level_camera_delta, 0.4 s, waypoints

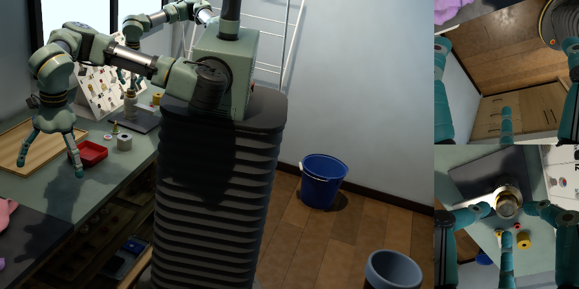R -265 815 1856, 0 100 0, -26 0 97, 50, tips 0 -32 146, 29 17 146, -28 17 147. L -312 648 986, 0 100 0, 15 0 99, 142, tips 0 82 147, 71 -41 147, -71 -41 147. Base. Camera 1786, 6 50 87, 99 -11 0

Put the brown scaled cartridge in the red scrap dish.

R500529499500500500492t500504500i496498500m504497500 L500500500500500500500 B500500500
